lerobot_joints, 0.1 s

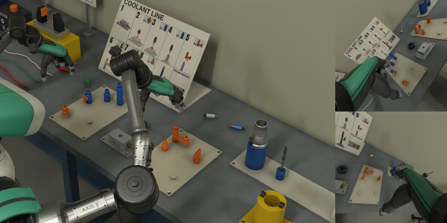R joints 115 19 -67 87 -114 102 -119, 557 -6 278, 0 0 -100, 100 0 0, 96, tips 15 -12 123, 21 106 124, 4 106 125, -13 107 122, -28 104 102. L joints 18 68 37 124 79 -103 18, 409 391 201, 0 -1 -100, -100 7 0, 54, tips 15 1 125, 15 -93 126, 6 -44 74, -10 -40 66, -21 -39 59. Torso joints 181. Camera -70 -1083 1249, 41 67 -62, 86 -50 3
{"right_j1.pos": 114.9, "right_j2.pos": 19.0, "right_j3.pos": -67.1, "right_j4.pos": 87.1, "right_j5.pos": -113.9, "right_j6.pos": 102.3, "right_j7.pos": -119.1, "right_grip.pos": 100, "right_thumb_x.pos": 14.9, "right_thumb_y.pos": -12.0, "right_thumb_z.pos": 123.1, "right_index_x.pos": 21.1, "right_index_y.pos": 105.6, "right_index_z.pos": 124.2, "right_middle_x.pos": 3.9, "right_middle_y.pos": 106.3, "right_middle_z.pos": 125.3, "right_ring_x.pos": -12.6, "right_ring_y.pos": 106.7, "right_ring_z.pos": 121.6, "right_little_x.pos": -28.2, "right_little_y.pos": 104.3, "right_little_z.pos": 102.2, "left_j1.pos": 18.3, "left_j2.pos": 67.6, "left_j3.pos": 36.9, "left_j4.pos": 124.4, "left_j5.pos": 79.0, "left_j6.pos": -103.3, "left_j7.pos": 17.7, "left_grip.pos": 57, "left_thumb_x.pos": 15.3, "left_thumb_y.pos": 1.0, "left_thumb_z.pos": 124.9, "left_index_x.pos": 15.5, "left_index_y.pos": -93.2, "left_index_z.pos": 125.9, "left_middle_x.pos": 6.1, "left_middle_y.pos": -43.5, "left_middle_z.pos": 74.4, "left_ring_x.pos": -9.9, "left_ring_y.pos": -40.2, "left_ring_z.pos": 65.8, "left_little_x.pos": -21.3, "left_little_y.pos": -39.1, "left_little_z.pos": 59.3, "t1.pos": 180.8}

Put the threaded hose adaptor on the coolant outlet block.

{"right_j1.pos": 114.8, "right_j2.pos": 19.0, "right_j3.pos": -67.2, "right_j4.pos": 87.1, "right_j5.pos": -113.9, "right_j6.pos": 102.3, "right_j7.pos": -119.1, "right_grip.pos": 100, "right_thumb_x.pos": 14.9, "right_thumb_y.pos": -12.0, "right_thumb_z.pos": 123.1, "right_index_x.pos": 21.1, "right_index_y.pos": 105.6, "right_index_z.pos": 124.3, "right_middle_x.pos": 3.9, "right_middle_y.pos": 106.3, "right_middle_z.pos": 125.3, "right_ring_x.pos": -12.6, "right_ring_y.pos": 106.7, "right_ring_z.pos": 121.6, "right_little_x.pos": -28.2, "right_little_y.pos": 104.3, "right_little_z.pos": 102.2, "left_j1.pos": 14.7, "left_j2.pos": 63.0, "left_j3.pos": 37.2, "left_j4.pos": 124.4, "left_j5.pos": 74.8, "left_j6.pos": -101.7, "left_j7.pos": 12.6, "left_grip.pos": 53, "left_thumb_x.pos": 15.3, "left_thumb_y.pos": -2.0, "left_thumb_z.pos": 123.9, "left_index_x.pos": 15.5, "left_index_y.pos": -90.2, "left_index_z.pos": 124.9, "left_middle_x.pos": 6.1, "left_middle_y.pos": -43.6, "left_middle_z.pos": 74.6, "left_ring_x.pos": -9.9, "left_ring_y.pos": -40.2, "left_ring_z.pos": 65.9, "left_little_x.pos": -21.3, "left_little_y.pos": -39.1, "left_little_z.pos": 59.3, "t1.pos": 180.8}
